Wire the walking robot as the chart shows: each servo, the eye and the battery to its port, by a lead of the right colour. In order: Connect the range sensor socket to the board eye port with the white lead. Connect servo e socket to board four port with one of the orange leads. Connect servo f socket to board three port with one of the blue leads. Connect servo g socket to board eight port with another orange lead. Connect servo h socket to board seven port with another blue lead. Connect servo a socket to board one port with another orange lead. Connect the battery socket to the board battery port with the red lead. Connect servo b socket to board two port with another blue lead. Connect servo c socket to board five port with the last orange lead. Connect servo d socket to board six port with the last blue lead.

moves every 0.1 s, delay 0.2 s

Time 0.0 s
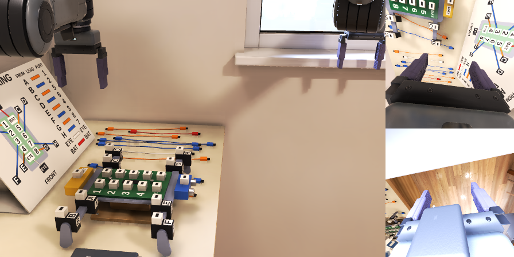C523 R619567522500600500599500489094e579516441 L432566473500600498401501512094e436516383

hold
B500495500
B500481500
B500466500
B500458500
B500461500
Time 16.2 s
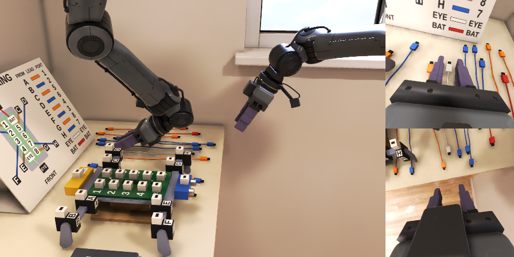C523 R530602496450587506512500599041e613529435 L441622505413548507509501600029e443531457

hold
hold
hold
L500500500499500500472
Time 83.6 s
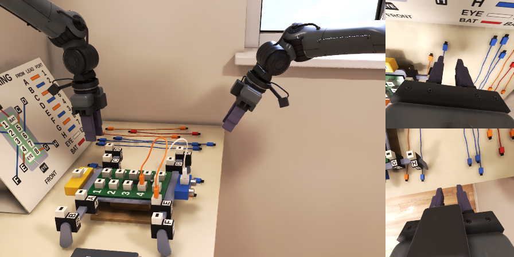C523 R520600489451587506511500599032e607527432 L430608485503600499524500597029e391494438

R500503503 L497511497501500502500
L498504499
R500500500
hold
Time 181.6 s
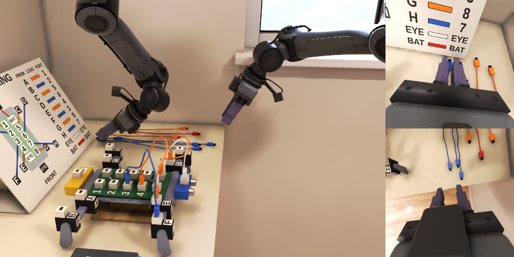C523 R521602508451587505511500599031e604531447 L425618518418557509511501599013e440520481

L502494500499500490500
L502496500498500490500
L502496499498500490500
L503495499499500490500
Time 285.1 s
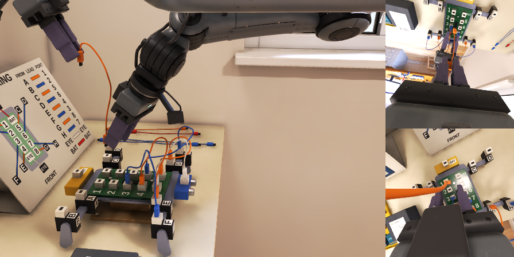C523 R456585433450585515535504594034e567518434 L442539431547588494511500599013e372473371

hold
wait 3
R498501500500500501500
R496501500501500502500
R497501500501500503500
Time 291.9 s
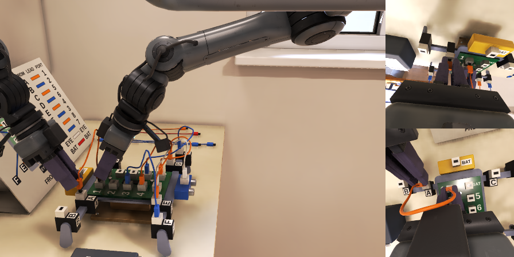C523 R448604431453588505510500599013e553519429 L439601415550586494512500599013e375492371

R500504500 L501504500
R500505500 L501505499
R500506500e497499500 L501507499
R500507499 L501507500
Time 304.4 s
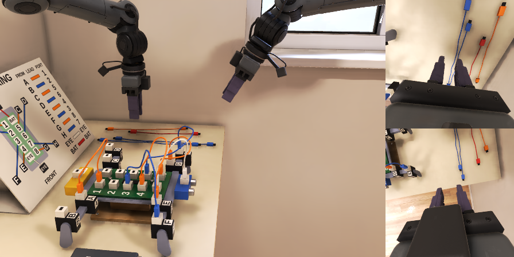C523 R521584504451587506513500599032e625508475 L455603517495600500512501599026e407509470

R500507501500499500500 L496505504501500511500e516498519
R500508502 L495505504501500511500e517498519
R500507502 L496505505501500512500e520498518
R500507501 L497505505501500512495e522498519
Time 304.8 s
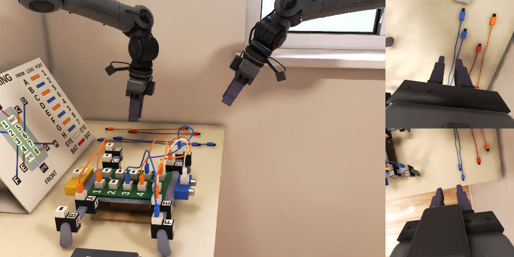C523 R521587504451587506512500599032e624509475 L453605518478598502512501599027e413508477

R500507500 L498505505502500511500e523498519
R500507500 L497505506502500511500e524499518
R501506501 L497505506501500511505e527500517
R501507502 L498505506501500512500e529501516
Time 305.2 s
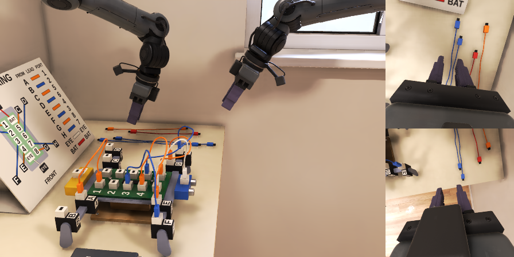C523 R521590505451587505512501599032e623510474 L451608521461592504512501599029e422508486

R500506502 L498505505501500512500e532499517
R500506501 L498504506501500511500e535496517
R500507501 L498503507501500511500e537496515
R500507501 L499503507501500512500e539499512
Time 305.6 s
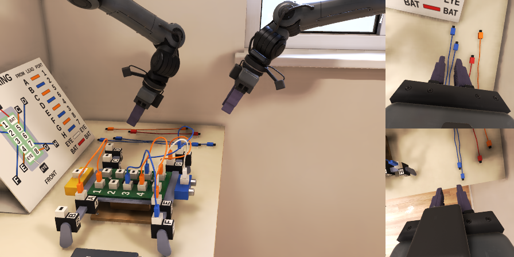C523 R521593505451587505512500599032e623511474 L450610523446584506512501599024e435507493

R500507501 L499504507501500512500e541503509
R501507502 L499504509502500511500e541506505
R500507502 L498505511502500511500
R500508501 L498505512501500511500e543515494
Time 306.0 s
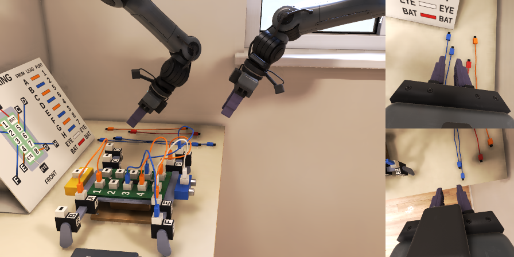C523 R521596506451587505512500599032e622513474 L449612526432573507512501599024e452507498

R500507500 L499505514501500511500
R500506500 L500505518501501510500
R500504500 L504505519502502507500
R500503500 L506504517e536523476
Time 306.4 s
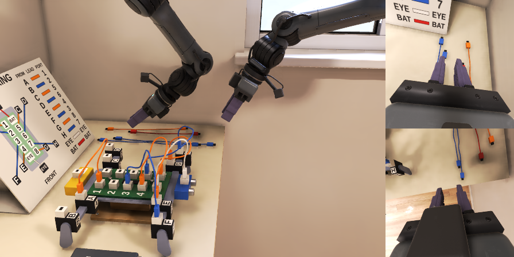C523 R521599507451587505512500599032e621514473 L448614532421561508511501599024e471513496

R500502501 L500502509501500503500e530520476
L493506500499501504500e516513484
R499501501 L495510500e495503499
R500502501 L496504506500500503500e481497509
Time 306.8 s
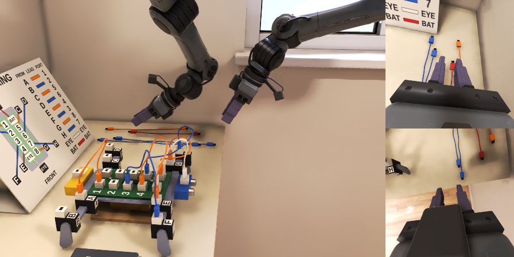C523 R521601507451587505512500599032e620514473 L449615539417554510512500599024e488524486

R500502502 L497495512502499504500e481496509
R500502501 L498496510501499503500e492498504
L499500506500500502500
hold
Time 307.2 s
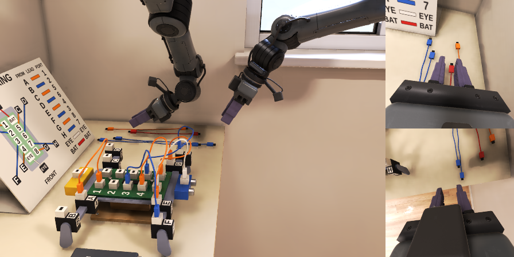C523 R521602507451587506512500599032e620515473 L447616541414550510512501599024e484523487

R500500500
L500500501501500500500
hold
hold
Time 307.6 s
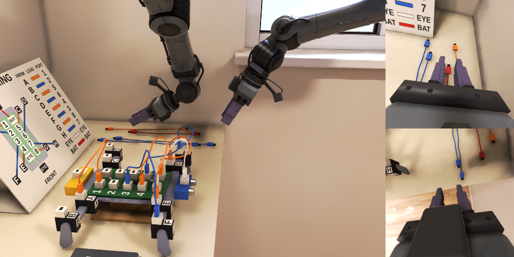C523 R521602507451587505512500599032e620515473 L447616542413548510512501599024e484523487

hold
hold
R500500499
L500500499
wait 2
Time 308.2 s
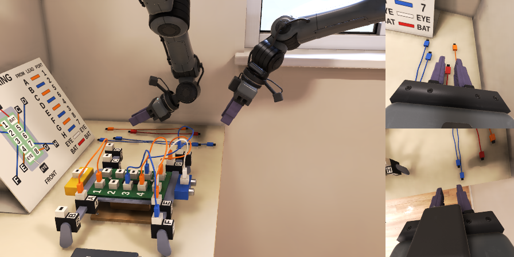C523 R521602507451587505512500599032e620515473 L447616542413548510512501599024e484524487

hold
L500503501
L499507502e495503498
L499510502
L499511501500499500500
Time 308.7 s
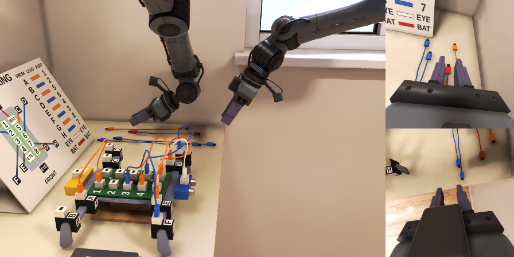C523 R521602507451587506512500599032e620515473 L447617543413548510512501599024e484524487

L500512500
L500511500
L499509501
L500507501500500500500e491507496
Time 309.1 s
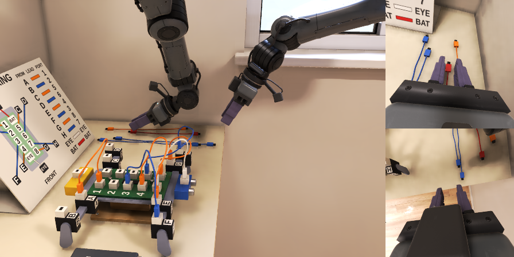C523 R521602507451587505512500599032e620515473 L447621543413548509510501599024e482526485

L500504501
Le493504498
hold
hold
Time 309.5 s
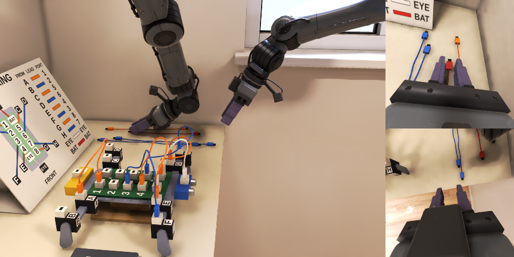C523 R521602507451587505512500599032e620515473 L446624543413548508510501599024e479529483

hold
hold
L500500500500500500476
hold
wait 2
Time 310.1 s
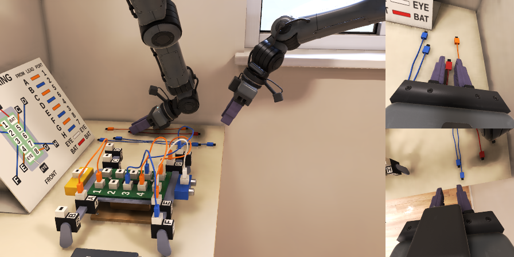C523 R521602507451587505512500599032e620515473 L446624543413548509510501599024e478529483

hold
hold
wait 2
L500500500500500499500e491501501
L500499499499500498500
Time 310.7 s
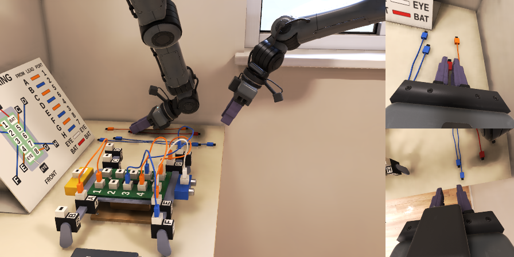C523 R521602507451587505512500599032e620515473 L446624543413548509510501599013e478529483

L499497497499500496500e471501502
L499494497499500493500
L496492495499500492500
L496492495499499491500
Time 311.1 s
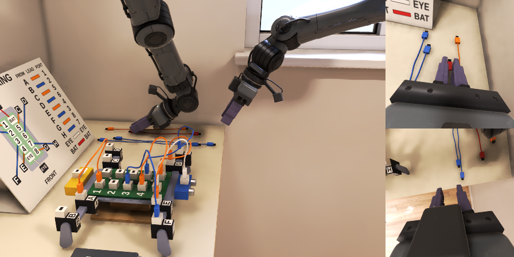C523 R521602507451587505512500599032e620515473 L447624543415551509511501599013e471530484

L497493495499499491500
L497494495499500491500
L497494495499500490500
L497495494499500490500
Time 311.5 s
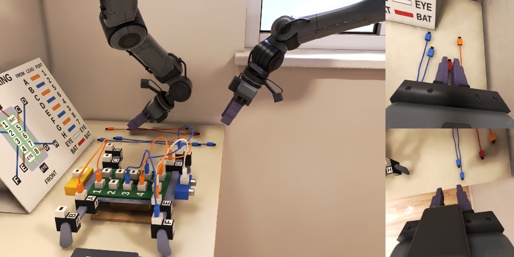C523 R521602507451587506512500599032e620515473 L445621541422562508511501599013e455530482

L498495494499500491500
L498495494498500491500
L498495494498500491500
L498495495499499491500
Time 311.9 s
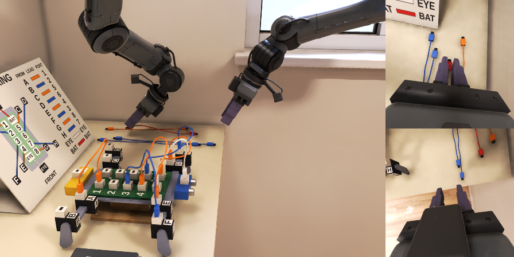C523 R521602507451587505512500599032e620515473 L444618538432573507511501599013e445532477

L499495495499499491500
L499495496499500491500e489505487
L499496496499500490500
L499496496499500490500e491504489
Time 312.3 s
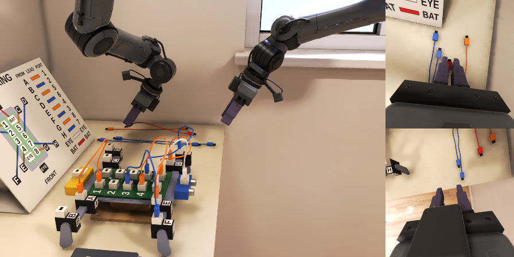C523 R521602507451587505512500599032e620515473 L444616536443582505511501599013e439533473

L499496497499500491500
L499497497498500491500
L500497497498500491500
L500497498499500491500
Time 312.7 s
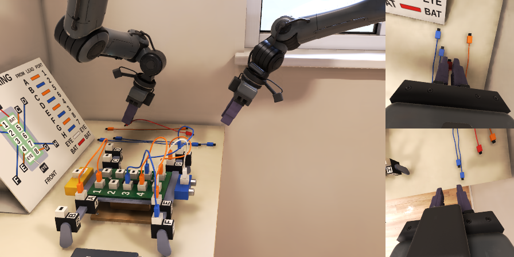C523 R521602507451587505512500599032e620515473 L444614534455589504511501599013e434535468

L500496498499500490500
L500496497499500490500
L501496498499500491500e489495498
L502495498499500491500e482485505
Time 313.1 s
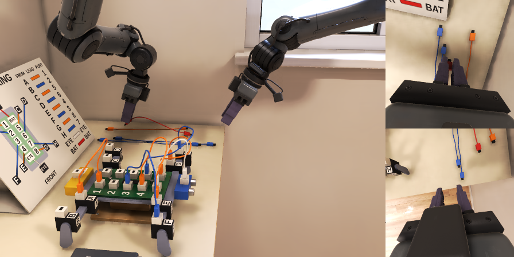C523 R521602507451587505512500599032e620515473 L444612533468595503512501599013e431534466

L501493498499500490500e480483505
L501493497498500490500e483487501
L503493496498500490500e485489501
L504492497499500490500e486489500
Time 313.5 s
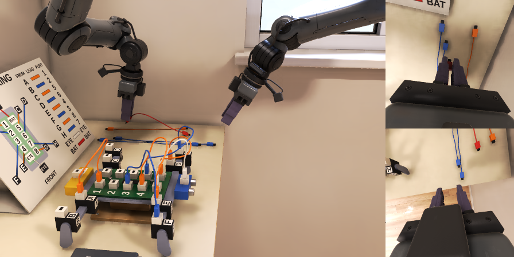C523 R521602507451587506512500599032e620515473 L444610532482598501512501599013e424529467

L504489498499500491500e486488499
L505488498499500491500e487488500
L506488498499500490500
L506487497499500490500e489490499
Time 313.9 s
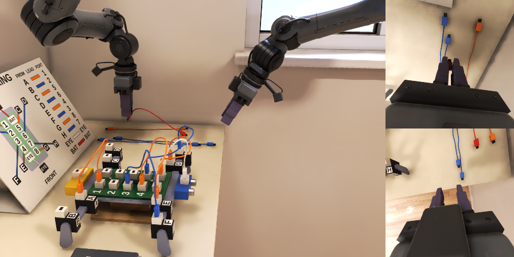C523 R521602507451587506512500599032e620515473 L446606531496600500512501599013e418524467

L507488497498500490500e488487500
L507488499499500491500e489488501
L508488498499500491500e490489500
L509488497499500490500e491489500
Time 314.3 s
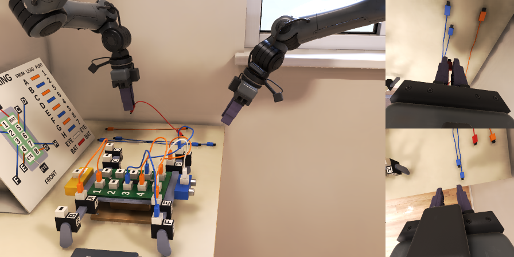C523 R521602507451587505512500599032e620515473 L449600529511599498512501599013e413520466

L511489498499500490500e492489500
L512490497499500490500e492490500
L514489497499500490500e493491500
L516488497499500491500e494491501
